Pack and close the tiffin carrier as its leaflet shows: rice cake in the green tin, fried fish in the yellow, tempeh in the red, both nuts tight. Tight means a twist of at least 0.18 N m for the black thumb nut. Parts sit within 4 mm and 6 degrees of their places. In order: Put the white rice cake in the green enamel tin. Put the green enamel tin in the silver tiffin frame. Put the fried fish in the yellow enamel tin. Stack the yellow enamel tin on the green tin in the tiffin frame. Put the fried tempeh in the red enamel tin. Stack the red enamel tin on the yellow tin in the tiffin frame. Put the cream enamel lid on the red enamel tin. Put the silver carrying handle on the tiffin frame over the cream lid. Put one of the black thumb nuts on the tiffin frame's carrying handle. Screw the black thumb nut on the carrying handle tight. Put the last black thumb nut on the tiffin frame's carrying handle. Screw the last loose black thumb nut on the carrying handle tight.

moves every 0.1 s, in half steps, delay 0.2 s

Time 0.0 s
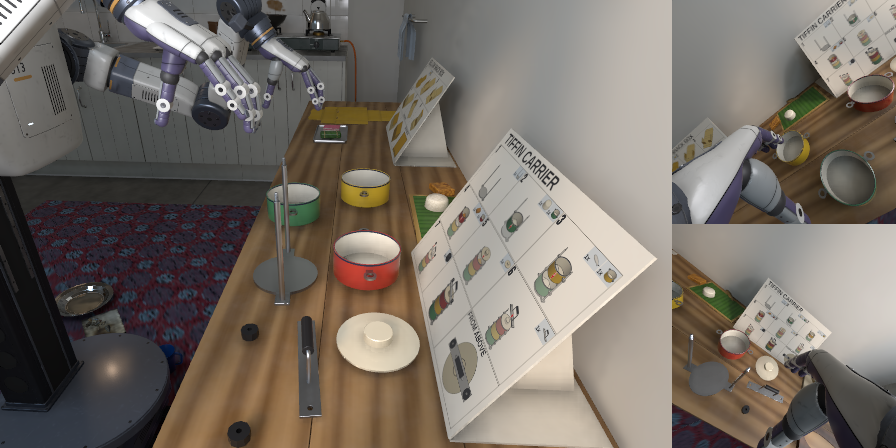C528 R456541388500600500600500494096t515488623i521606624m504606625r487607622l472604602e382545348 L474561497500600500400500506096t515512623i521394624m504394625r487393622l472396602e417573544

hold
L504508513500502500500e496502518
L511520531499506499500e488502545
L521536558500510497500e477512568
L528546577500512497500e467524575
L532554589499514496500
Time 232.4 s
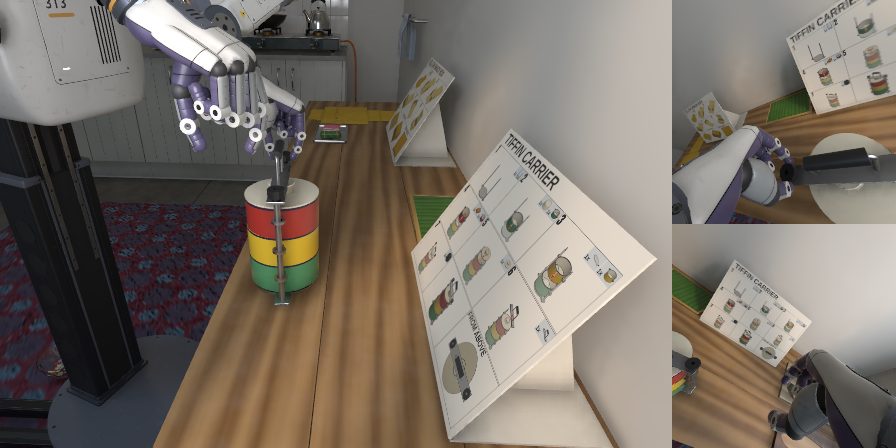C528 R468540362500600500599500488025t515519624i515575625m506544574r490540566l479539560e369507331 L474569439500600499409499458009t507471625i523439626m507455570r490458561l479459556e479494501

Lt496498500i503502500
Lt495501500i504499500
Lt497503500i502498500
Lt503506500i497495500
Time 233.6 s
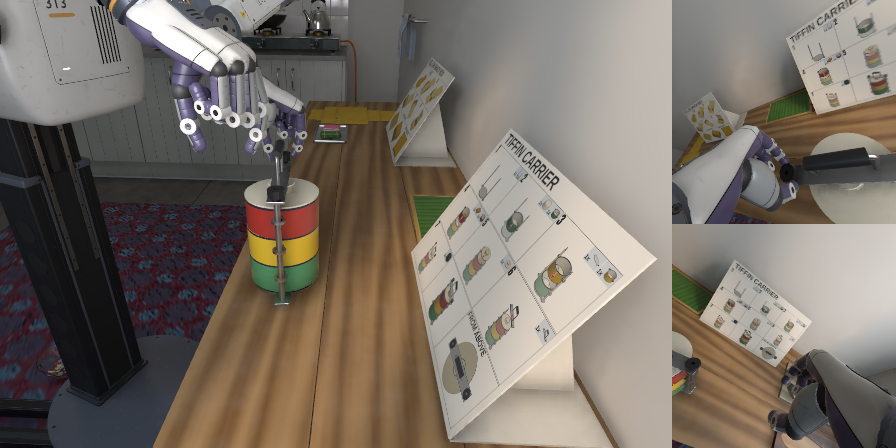C528 R468540362500600500599500488025t515519624i515575625m506544574r490540566l479539560e369507331 L475569439500600499409499458013t515473624i515436625m507456570r490458561l479459556e479494501

Lt497489498i503512497
Lt497488498i504512497
Lt496487498i504513497
Lt497486498i504513497
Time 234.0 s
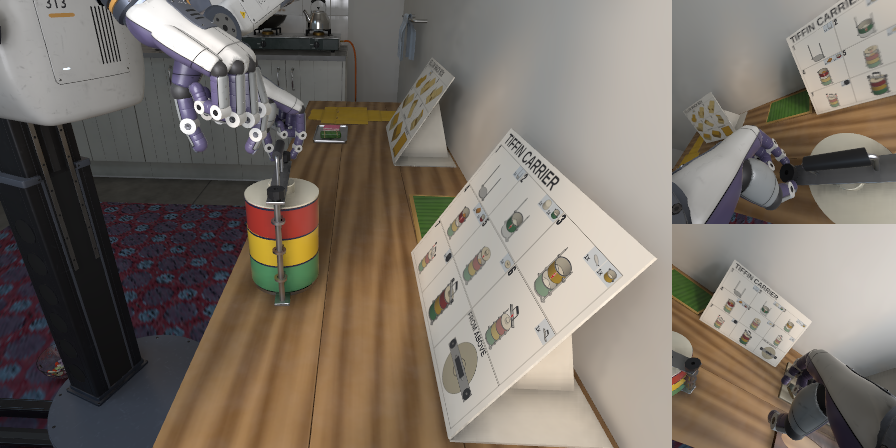C528 R468540362500600500599500488025t515519624i515575625m506544574r490540566l479539560e369507331 L475569439500600499409499458011t513473625i518437626m507455570r490458561l479459556e479494501

Lt498486498i503514496
Lt499485498i501514496
Li499514496
Lt497497500i502503500
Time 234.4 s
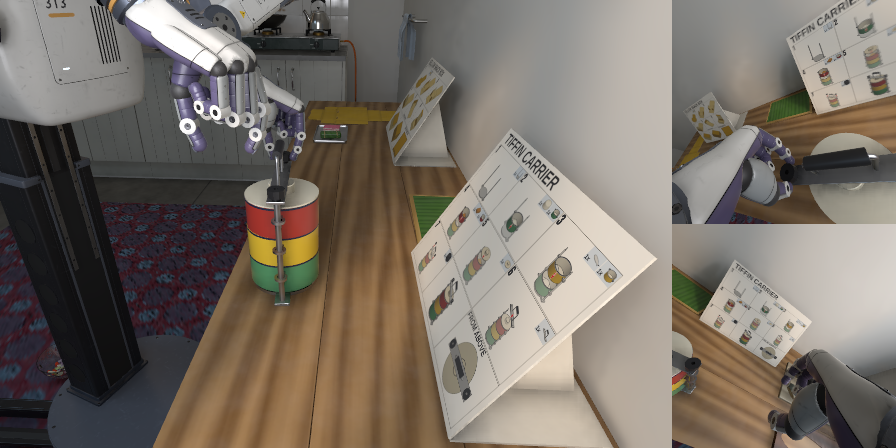C528 R468540362500600500599500488025t515519624i515575625m506544574r490540566l479539560e369507331 L474569439500600499409499458007t505470625i526440626m507455570r490458561l479459556e479494501

Lt496500500i504500500
Lt496501499i503498499
Lt500503499i500496499
Lt506507500i493493500
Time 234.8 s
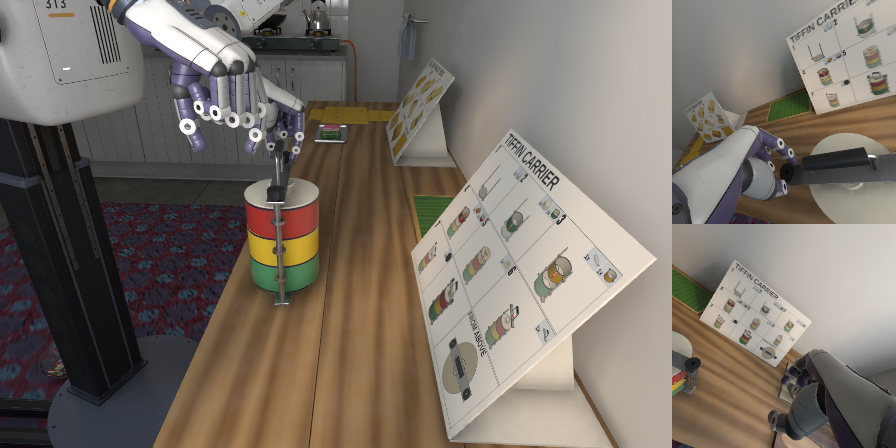C528 R468540362500600500599500488025t515519624i515575625m506544574r490540566l479539560e369507331 L474569439500600499409499458005t500469625i531442626m507455570r490458561l479459556e479494501

Lt513508500i488493500
Lt514506500i487495500
Lt509500500i491501500
Lt504493499i497507499
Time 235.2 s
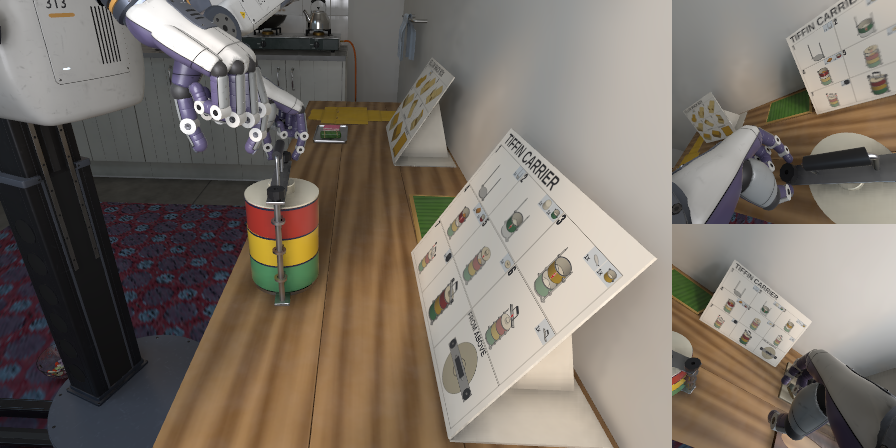C528 R468540362500600500599500488025t515519624i515575625m506544574r490540566l479539560e369507331 L474569439500600499409499458014t506475625i524435626m507455570r490458561l479459556e479494501

Lt502488498i501512498
Lt499488498i502513497
hold
Lt498489498i502512497
Lt497488498i503513497
Li504513497
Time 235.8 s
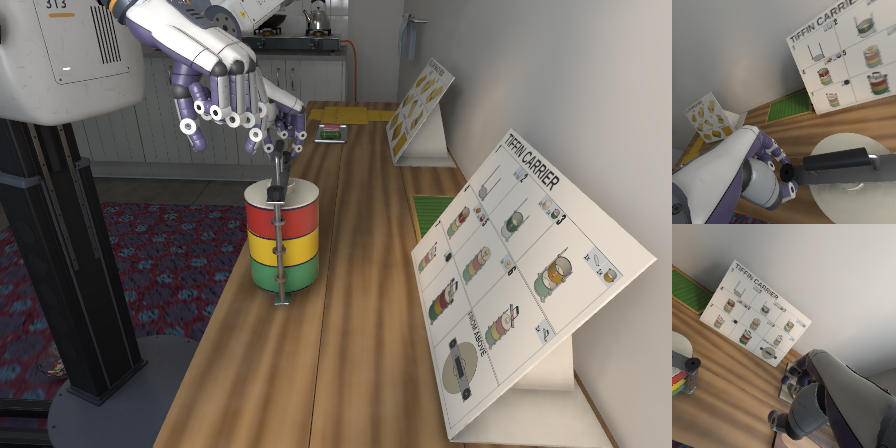C528 R468540362500600500599500488025t515519624i515575625m506544574r490540566l479539560e369507331 L474569439500600499409499458012t514473625i516436626m507455570r490458561l479459556e479494501

Lt496486497i504514496
Lt497485498i504514496
Lt498485498i503515496
Lt500485498
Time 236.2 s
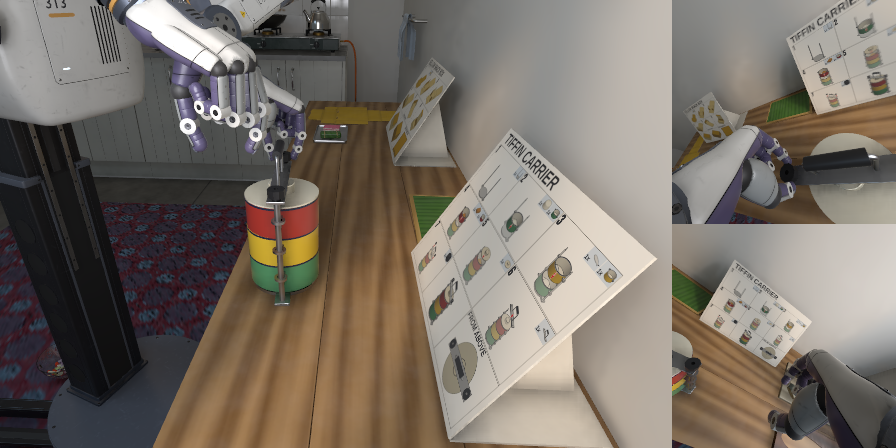C528 R468540362500600500599500488025t515519624i515575625m506544574r490540566l479539560e369507331 L474569439500600499409499458011t510473625i521437627m507455570r490458561l479459556e479494501

Lt497497500i502504500
Lt496500500i502501500
Lt496502500i504499499
Lt498503500i501498499
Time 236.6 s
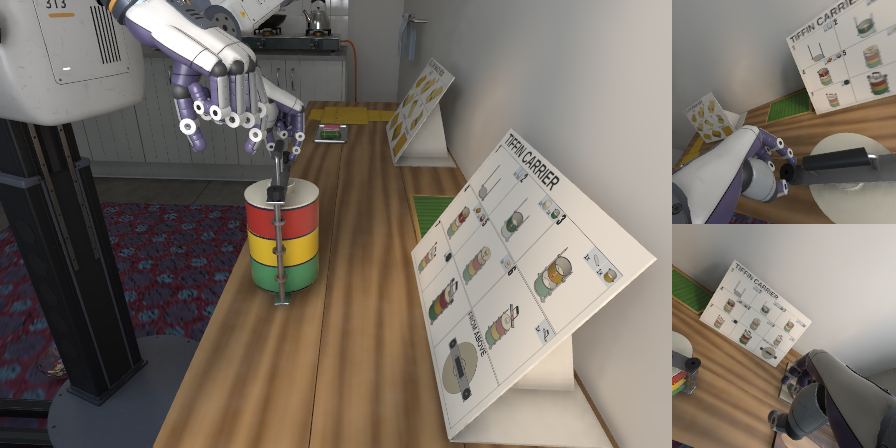C528 R468540362500600500599500488025t515519624i515575625m506544574r490540566l479539560e369507331 L474569439500600499409499458004t502468625i529442626m507455570r490458561l479459556e479494501

Lt504506500i496494500
Lt511507500i489492500
Lt514506500i486494500
Lt511502499i489498499
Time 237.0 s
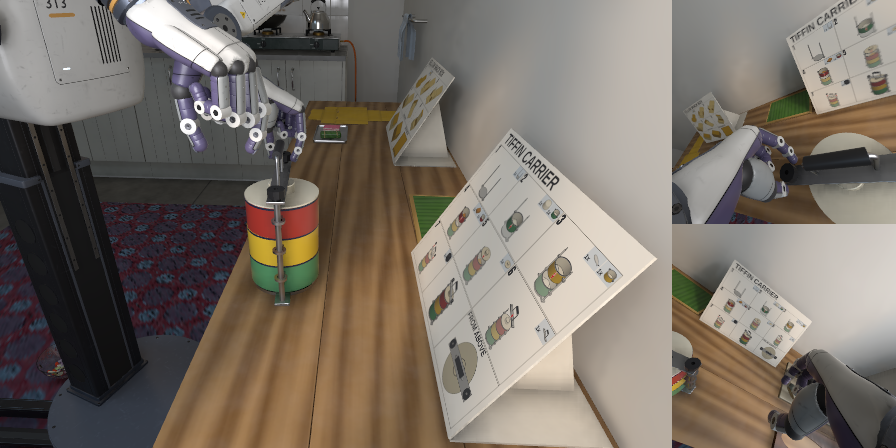C528 R468540362500600500599500488025t515519624i515575625m506544574r490540566l479539560e369507331 L474569439500600499409499458009t500471625i530439626m507455570r490458561l479459556e479494501

Lt506496499i495505499
Lt503490498i500510498
Lt501488498i501513498
Lt499489498i502512498
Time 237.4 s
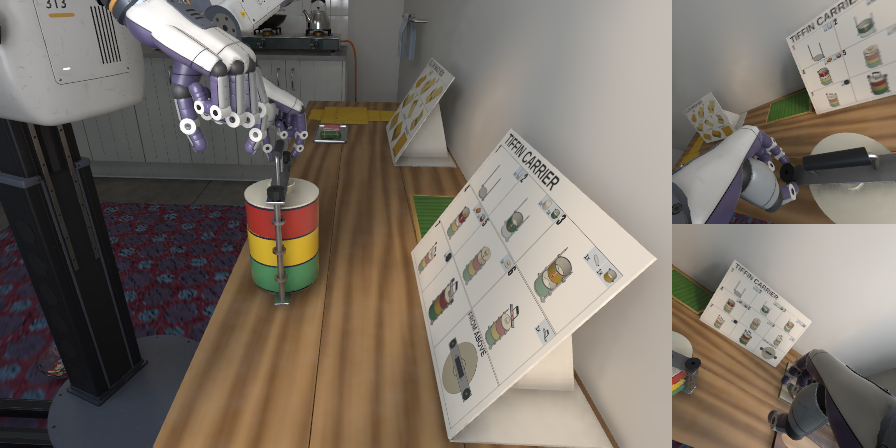C528 R468540362500600500599500488025t515519624i515575625m506544574r490540566l479539560e369507331 L474569439500600499409499458015t515475624i515435625m507456570r490458561l479459556e479494501

Lt498489498i503512497
L500502500t497489498i504512497
Lt497488498i504512497
Lt497487498i504513496
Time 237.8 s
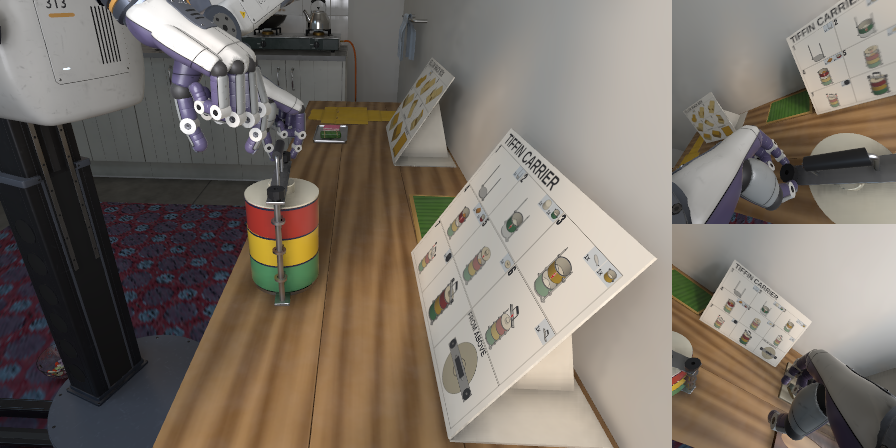C528 R468540362500600500599500488025t515519624i515575625m506544574r490540566l479539560e369507331 L475569439500600499409500458012t514473625i516437626m507455570r490458561l479459556e479494501

Lt498486498i504513496
Lt498486498i502513496
Lt500486498i500513496
Li499513497
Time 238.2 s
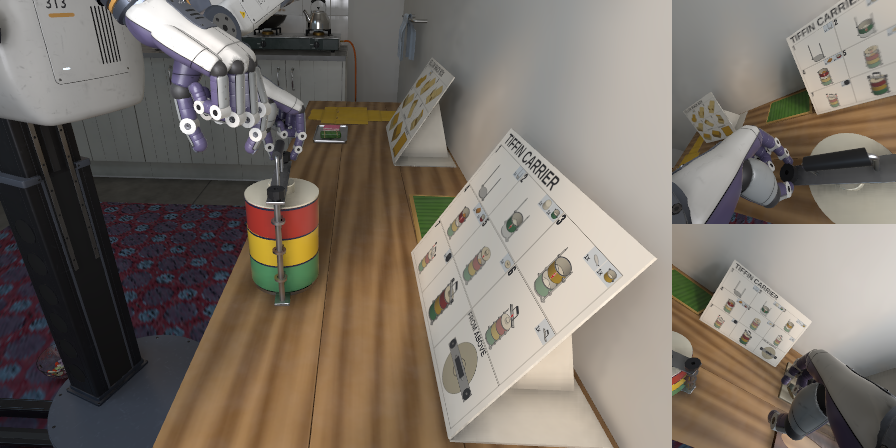C528 R468540362500600500599500488025t515519624i515575625m506544574r490540566l479539560e369507331 L474569439500600499409500458008t507471625i523439626m507455570r490458561l479459556e479494501

Lt497499500i503502500
Lt496502500i504499500
Lt497503500i503497500
Lt501505500i498495500
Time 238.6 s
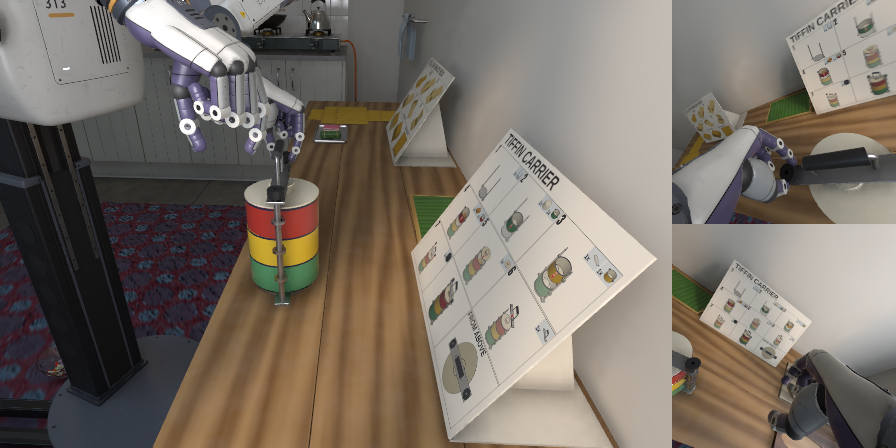C528 R468540362500600500599500488025t515519624i515575625m506544574r490540566l479539560e369507331 L474569439500600499409499458003t502467624i529443626m507455570r490458561l479459556e479494501

Lt508507500i492493500
Lt513507500i487493500
Lt513505500i488496500
Lt508499499i493502499
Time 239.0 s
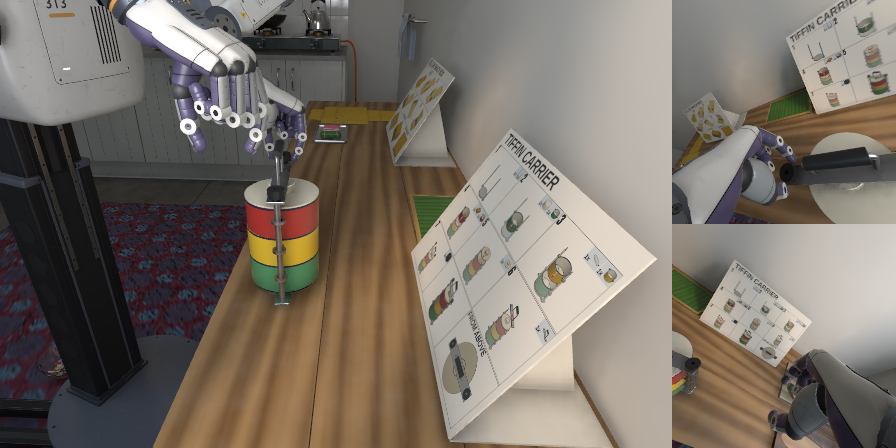C528 R468540362500600500599500488025t515519624i515575625m506544574r490540566l479539560e369507331 L474569439500600499409499458011t502472625i527437626m507455570r490458561l479459556e479494501

Lt504492499i498509498
Lt502488498i501513497
Lt499489499i502512498
Lt498490498
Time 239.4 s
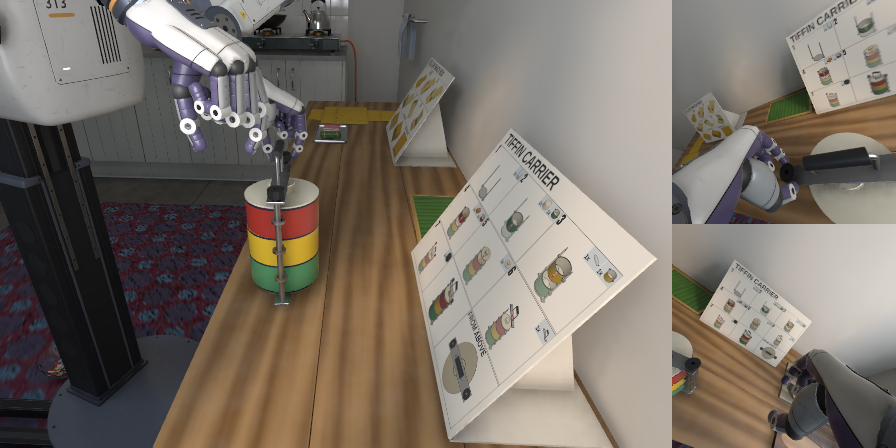C528 R468540362500600500599500488025t515519624i515575625m506544574r490540566l479539560e369507331 L474569439500600499409499458013t515474624i516436625m507455570r490458561l479459556e479494501

Lt498489498i503511497
Lt497489497i504512496
Lt496488497i504512496
Lt497487498i504512497
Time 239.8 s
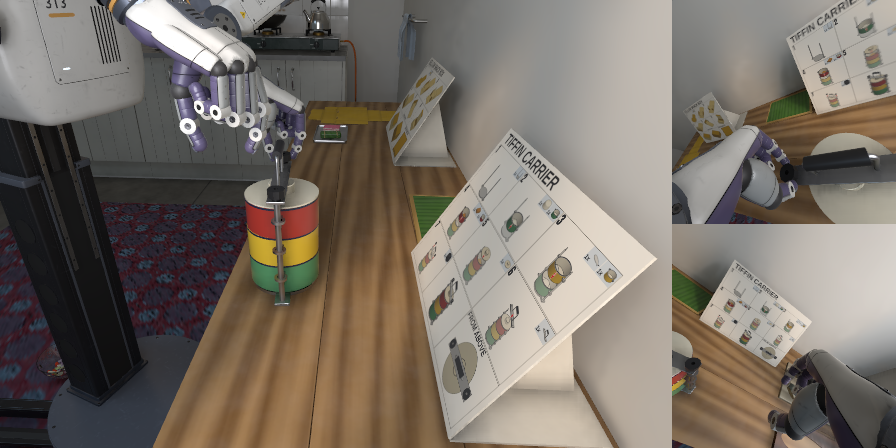C528 R468540362500600500599500488025t515519624i515575625m506544574r490540566l479539560e369507331 L475569439500600499409499458011t514473625i517438626m507455570r490458561l479459556e479494501

Lt498486499i503513497
Lt499486499i501513497
Lt501486498i499513496
Lt497497499i502503499
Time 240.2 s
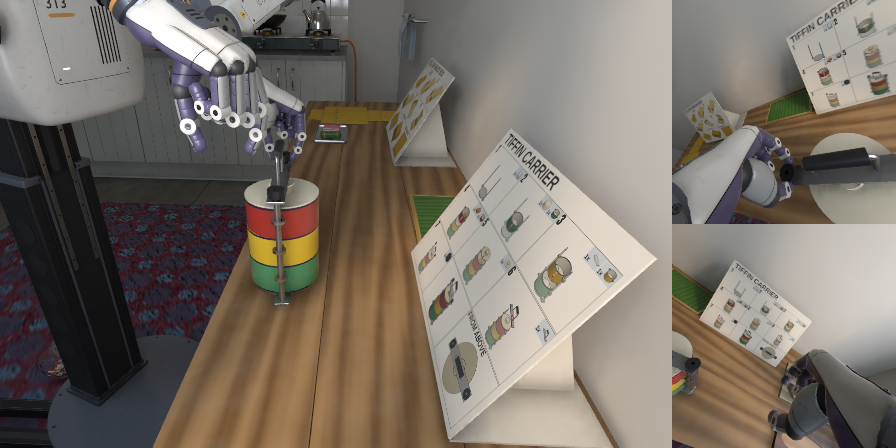C528 R468540362500600500599500488025t515519624i515575625m506544574r490540566l479539560e369507331 L474569439500600499409499458007t506470625i525440626m507455570r490458561l479459556e479494501

Lt496500500i503500500
Lt496502500i504498500
Lt499503500i501497500
Lt505506500i495494500
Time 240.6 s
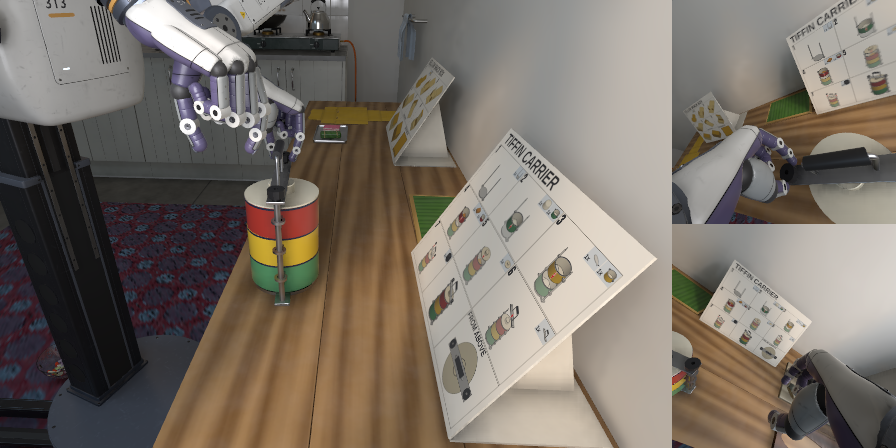C528 R468540362500600500599500488025t515519624i515575625m506544574r490540566l479539560e369507331 L474569439500600499409499458004t502468625i529442626m507455570r490458561l479459556e479494501

Lt512508500i489493500
Lt514507500i486494500
Lt510502499i490499499
Lt505494499i496506499
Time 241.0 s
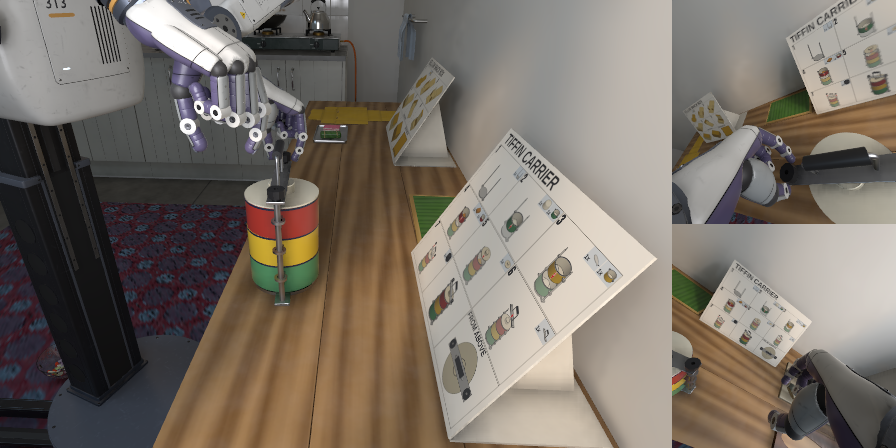C528 R468540362500600500599500488025t515519624i515575625m506544574r490540566l479539560e369507331 L474569439500600499409499458013t505474625i525436626m507455570r490458561l479459556e479494501

Lt502489498i500511498
Lt501488498i501512498
Lt499489498i502512497
Lt498489498
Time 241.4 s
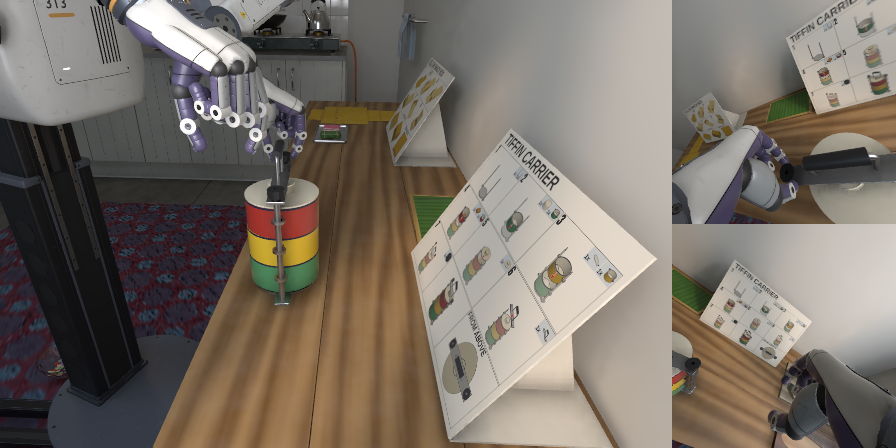C528 R468540362500600500599500488025t515519624i515575625m506544574r490540566l479539560e369507331 L475569439500600499409499458012t515473624i516437626m507455570r490458561l479459556e479494501

Lt497489498i503512497
Lt496488498i504512497
Lt496487498i505513497
Lt497486498i505513496
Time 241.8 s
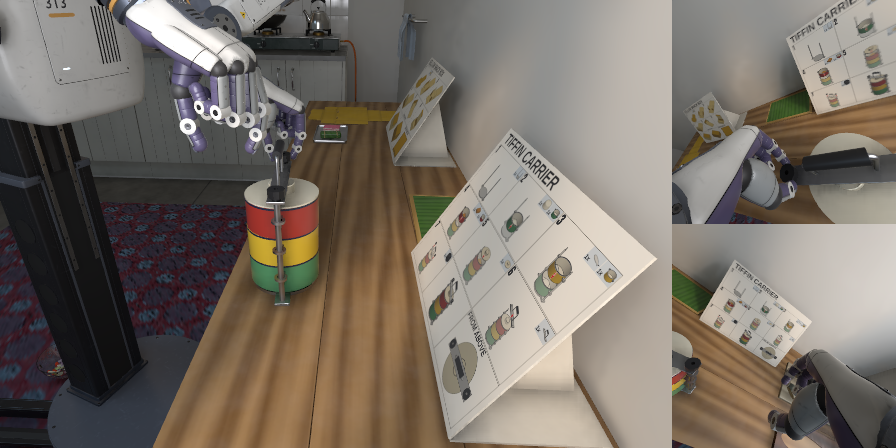C528 R468540362500600500599500488025t515519624i515575625m506544574r490540566l479539560e369507331 L475569439500600499409499458011t513473625i517438626m507455570r490458561l479459556e479494501

Lt498486498i503514496
Lt500486498
Lt502487498i498513496
Lt496499500i502501500
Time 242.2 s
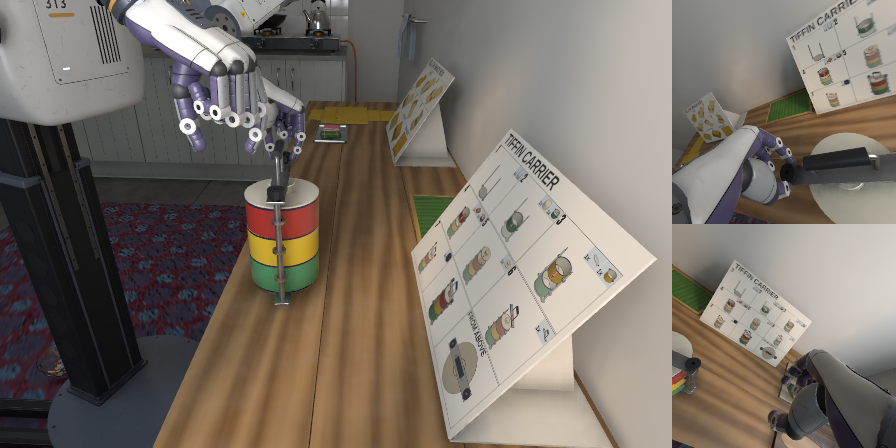C528 R468540362500600500599500488025t515519624i515575625m506544574r490540566l479539560e369507331 L474569439500600499409499458006t504469625i527441626m507455570r490458561l479459556e479494501

Lt495501500i504499500
Lt497502500i502497500
Lt503505500i497495500
Lt510508500i491493500
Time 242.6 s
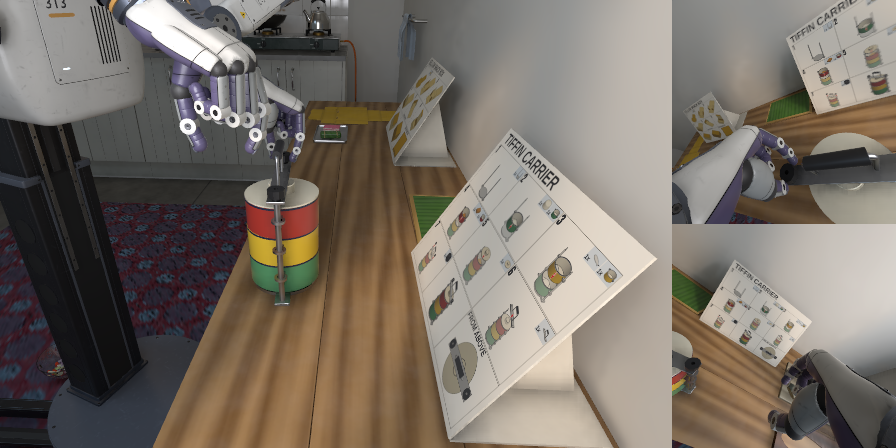C528 R468540362500600500599500488025t515519624i515575625m506544574r490540566l479539560e369507331 L474569439500600499409499458005t499469625i531442626m507455570r490458561l479459556e479494501

Lt514507500i487494500
Lt512504500i489497500
Lt507497499i494503499
Lt503491498i498509498
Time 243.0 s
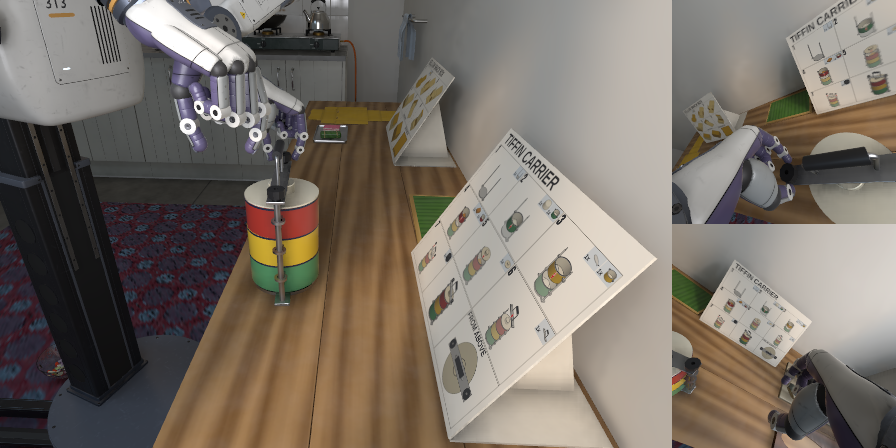C528 R468540362500600500599500488025t515519624i515575625m506544574r490540566l479539560e369507331 L474569439500600499409499458016t511476625i519434626m507455570r490458561l479459556e479494501

Lt502487498i501512498
Lt499489498i502512497
Lt498489498
Lt497489498i503512497
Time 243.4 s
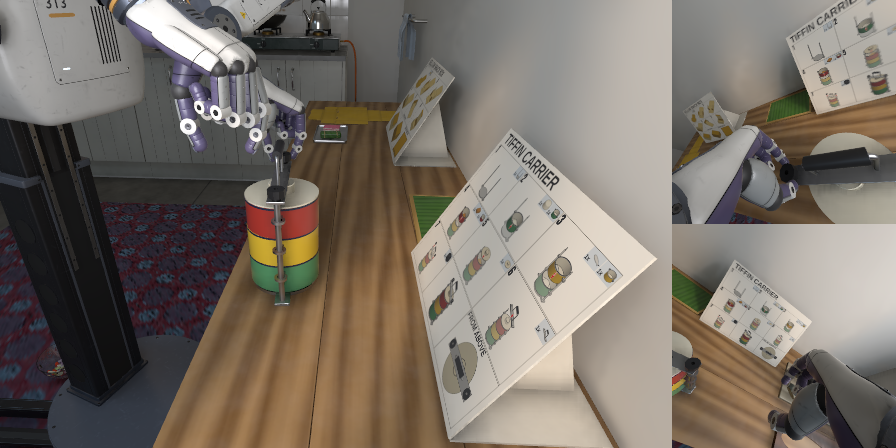C528 R468540362500600500599500488025t515519624i515575625m506544574r490540566l479539560e369507331 L475569439500600499409499458012t515473624i515437626m507455570r490458561l479459556e479494501

Lt497488498i504512497
Lt496487498i504512497
Lt497486497i504513496
Lt498486498i503514496
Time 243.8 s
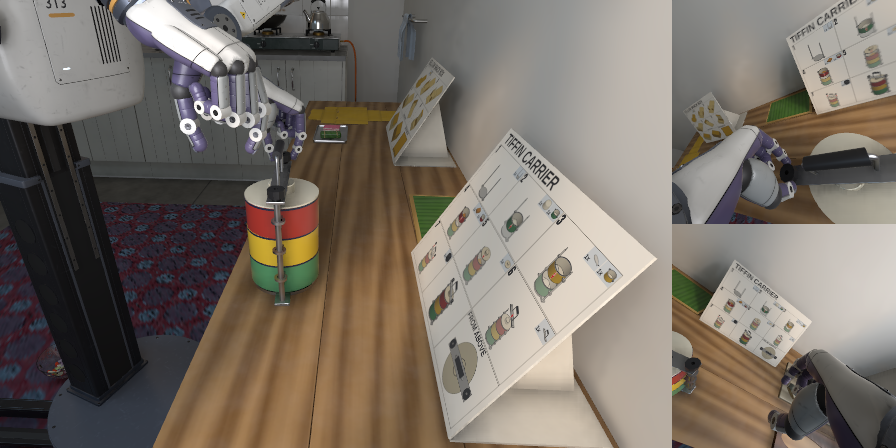C528 R468540362500600500599500488025t515519624i515575625m506544574r490540566l479539560e369507331 L475569439500600499409499458011t511473625i520438626m507455570r490458561l479459556e479494501

Lt499485498i501514496
Li499514496
Lt497497500i502503500
Lt495500500i503500500
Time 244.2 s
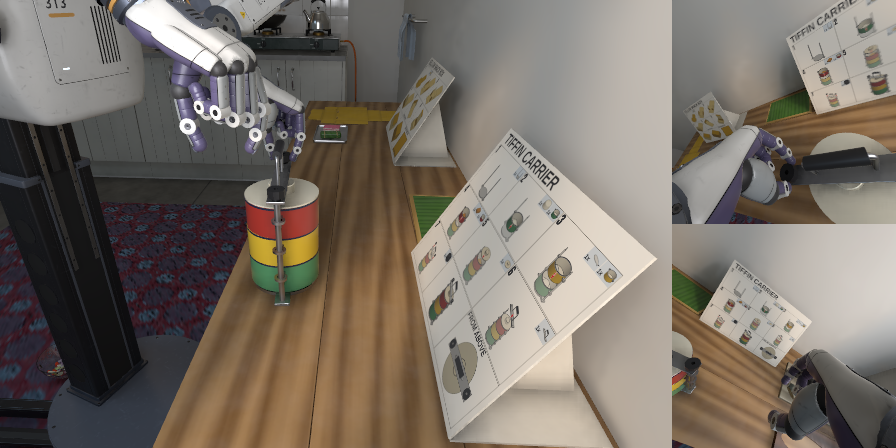C528 R468540362500600500599500488025t515519624i515575625m506544574r490540566l479539560e369507331 L474569439500600499409499458007t505470625i527441626m507455570r490458561l479459556e479494501

Lt496501500i503498500
Lt500503499i500496499
Lt507506500i493493500
Lt513508500i488493500
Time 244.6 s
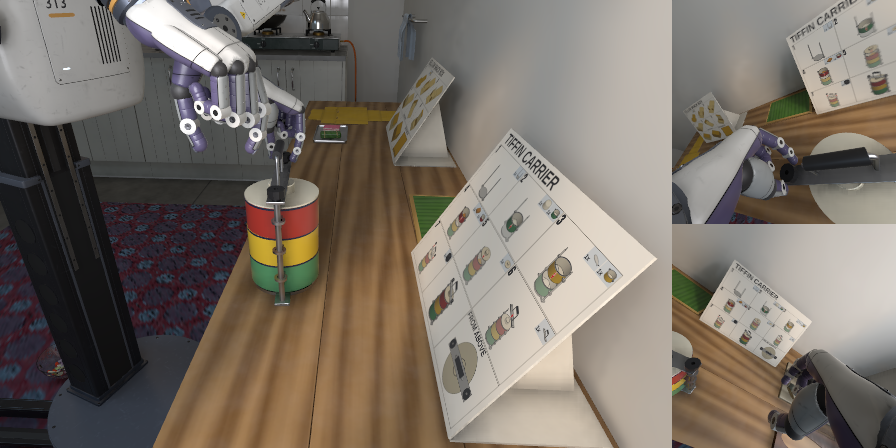C528 R468540362500600500599500488025t515519624i515575625m506544574r490540566l479539560e369507331 L475569439500600499409499458006t499469625i531441626m507455570r490458561l479459556e479494501

Lt514506500i487495500
Lt509500499i492501499
Lt504493499i497507499
Lt501488498i500512498
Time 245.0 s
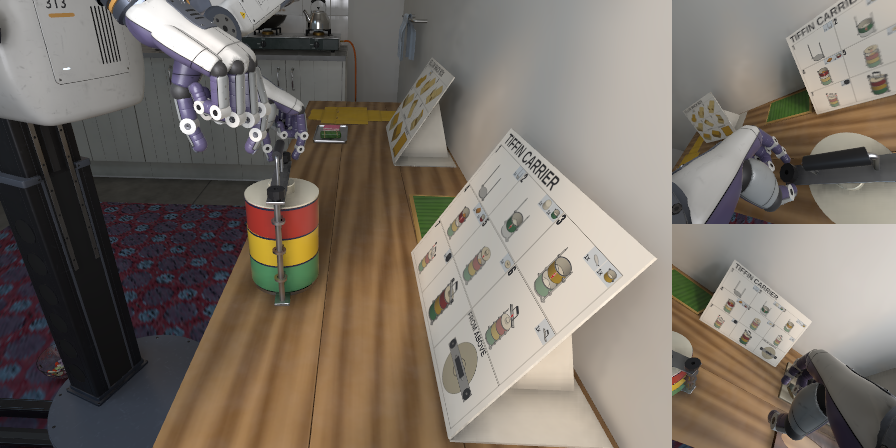C528 R468540362500600500599500488025t515519624i515575625m506544574r490540566l479539560e369507331 L474569439500600499409499458017t511476625i519434626m507455570r490458561l479459556e479494501

Lt499488498i502513497
hold
Lt498489498i503512497
Lt497488498i503512497
Lt497487498i504513497
